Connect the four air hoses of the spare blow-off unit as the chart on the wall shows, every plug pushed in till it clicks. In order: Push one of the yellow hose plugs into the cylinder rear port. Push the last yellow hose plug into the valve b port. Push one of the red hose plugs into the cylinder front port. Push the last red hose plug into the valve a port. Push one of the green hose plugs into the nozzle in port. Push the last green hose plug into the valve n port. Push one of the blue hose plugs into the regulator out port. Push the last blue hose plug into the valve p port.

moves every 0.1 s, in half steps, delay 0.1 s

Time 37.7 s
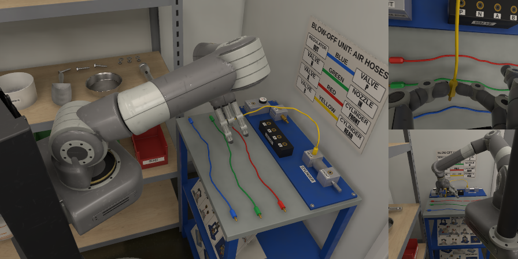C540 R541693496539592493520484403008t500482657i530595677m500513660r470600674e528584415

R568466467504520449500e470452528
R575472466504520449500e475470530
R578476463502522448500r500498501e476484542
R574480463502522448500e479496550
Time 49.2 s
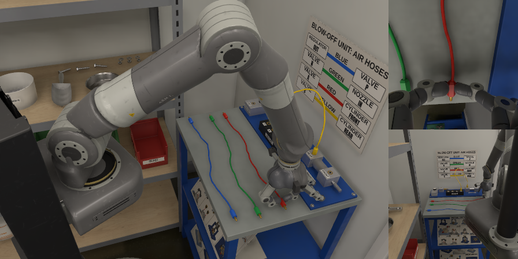C540 R575710418509600503596491526008t500481657i530620661m500512660r470616664e518562390

R508444506521526483500t500505498i500496503m500494497r500503497
R514440508525534474500i500498502m500493497r500502498
R517436516524536467500t500505497m500491496r500499500
R520436523520534465500t500506497i500499501r500495504
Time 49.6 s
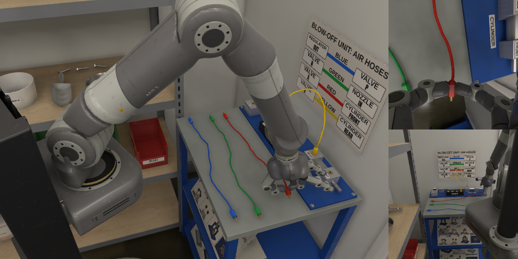C540 R578696420530594516595470498007t500482658i530617664m500512660r470618662e506549387

R524440529521532463500t500507497i500501499m500490495r500494504
R531444528527532464500i500501499m500489494
R535450525534530465500t500508496i500501499m500488494r500497502
R540462523540526470500i500498501m500487493r500498501
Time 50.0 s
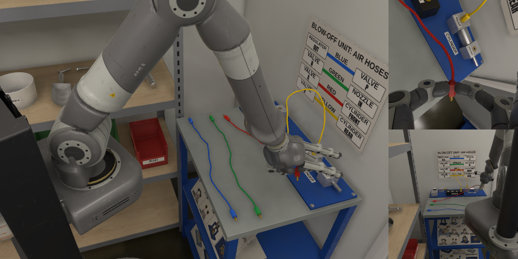C540 R584684426555581521582451471007t500482658i530617664m500512660r470612666e499544396

R544476524545522474500t500509495i500497502r500498502
R546492523547522480500i500496503m500486492r500498502
R548504520550520483500i500495504m500485491r500498502
R544512518551520484500
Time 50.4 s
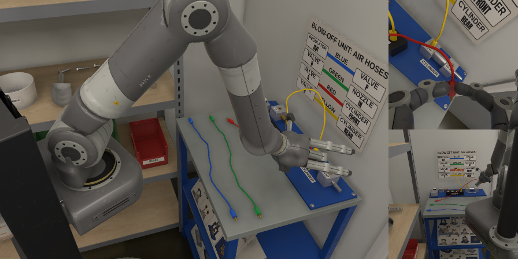C540 R596679432574558535564455437006t500482658i530613667m500512661r470610668e507551386

R542520515551522484500t500510494i500497501m500484490
R544524514551522486500t500511494i500500499m500483490
R545526516551524486500t500511493i500499500
R542526515546524486500t500512493i500496502m500482489r500499500
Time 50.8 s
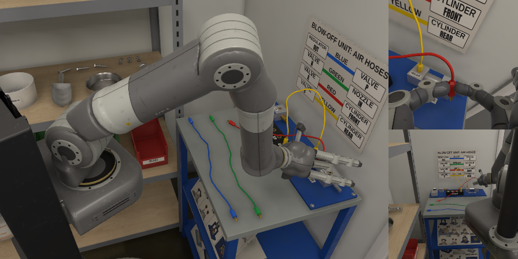C540 R605682435584538538549475417006t500482658i530610668m500512661r470609669e518564378

R538524513541522488500
R534520513532520488500i500495503m500480488r500498501
R532518512525518489500t500513492m500480487r500496502
R532516512514512493500
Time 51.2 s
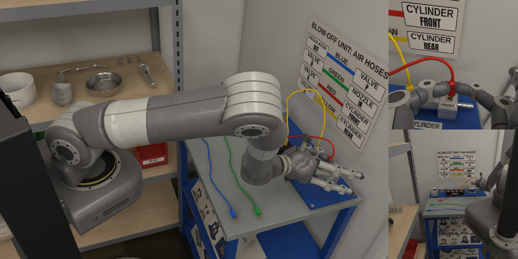C540 R613687438593521532533496406006t500482658i530605671m500511661r470608670e528585370

R531516510t500514491i500498502m500479486r500495502
R520508509
Rt500515491i500497502m500477485r500497502
hold
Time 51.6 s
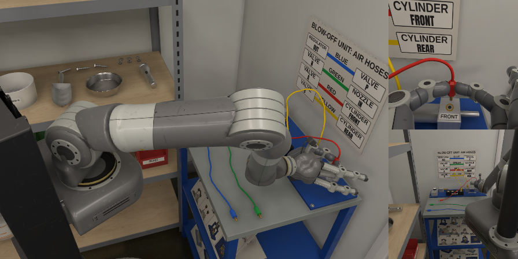C540 R619689440594517529530500404006t500482658i530603672m500511661r470602672e532594371

Rt500516490m500476484r500498502
hold
Rt500516489i500498501m500475482r500497501
hold
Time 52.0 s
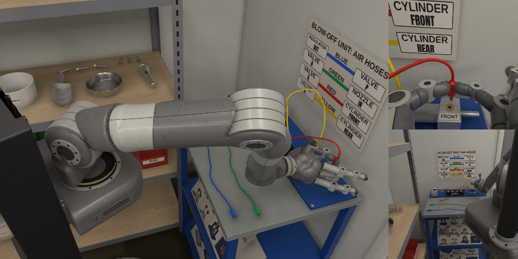C540 R618689440594517529530500404006t500483658i530601673m500512661r470600674e532594371

R500508500t500517488i500497501m500473481r500497501
R502524501
R504532502t500518488i500497501m500472480r500498501
R502526501i500497501r500498501
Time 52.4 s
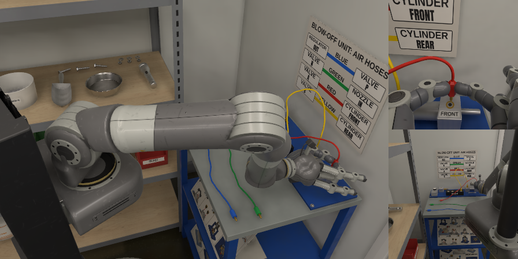C540 R619693440594518529530500404006t500483658i530598675m500512661r470597675e532596372

R500516500
R499510502
R501508503
R500508500
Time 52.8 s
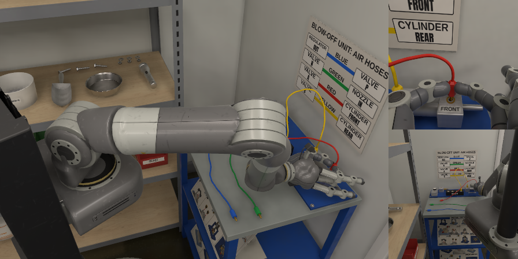C540 R619696440594517529530500404006t500483658i530595676m500511661r470596676e534600372

R498510499
R496510498
R493510497
R493510497
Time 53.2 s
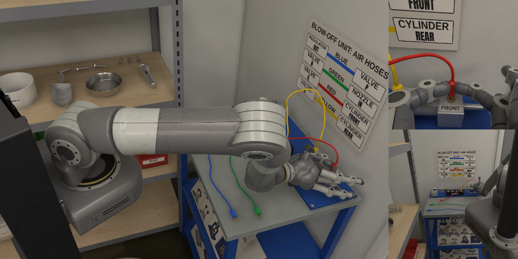C540 R619696440594517529530499404006t500483658i530595676m500511661r470596676e534601372

R493510497
R493510497
hold
hold
hold
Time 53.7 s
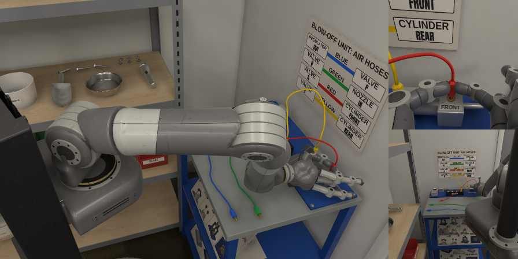C540 R619697440594516529530499404005t500483658i530595676m500511661r470596676e534602372

R490514498500500504500
R488518497498500508500
R488520497498500510500
R488524497498500510500
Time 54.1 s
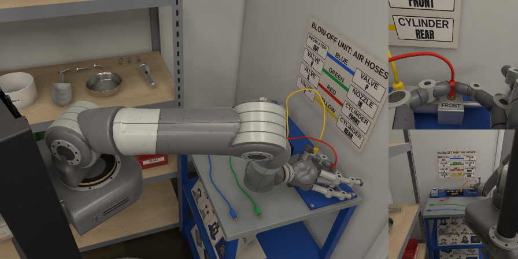C540 R618697440594518529530500405005t500483658i530595676m500511661r470596676e534601372

R490526498498500510500
R490528498498500510500
hold
hold
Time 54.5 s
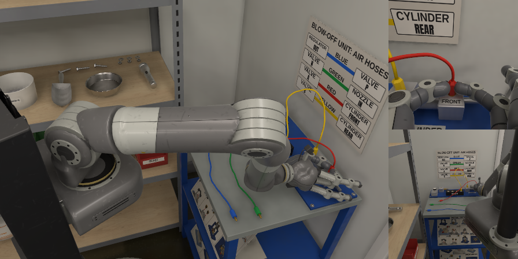C540 R618699440593522529530500405006t500483658i530595676m500512662r470596676e534600373

hold
R495512498t500513492m500478485
R498506499t500505497m500492495
R498504499t500499500m500501500
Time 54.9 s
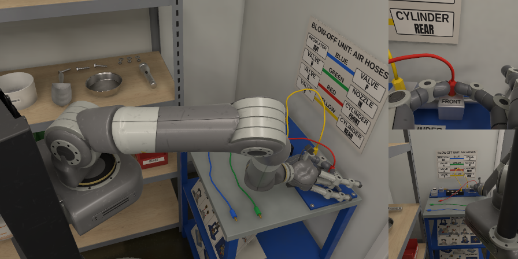C540 R618699440593523529530500405006t500482658i530595676m500512662r470596676e533599373

R498502499t500498500m500502500
R499502497t500496500m500503500
R495500498t500495500m500504500
R482494496t500489500i500514493m500512499r500514493
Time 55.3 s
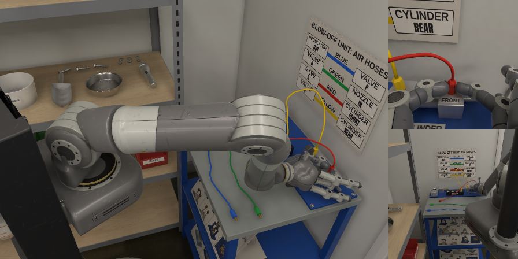C540 R617699440593524529530500405011t500480658i530595676m500514662r470596676e533599373

R465486495t500494500i500517491m500510499r500517491
R442480493501504507500t500497500i500516490m500506499r500519488
R419472494504510515500i500516489r500514490e481444494
R398462497505520527500i500513490r500512490e473422501
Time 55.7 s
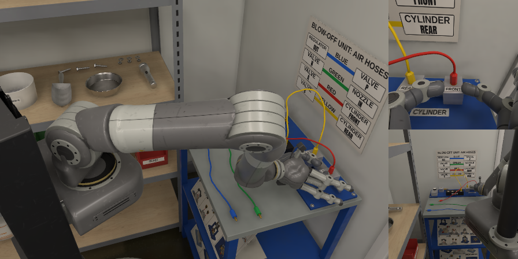C540 R604695438592529526526503404027t500473658i530615665m500524661r470616664e530591370

R382456499508526536500t500501500i500509493r500508493e461404509
R374456506508528541500i500503497r500505496e454396523
R377462519508530541500i500505496e453402540
R393472541509528539500e458418558
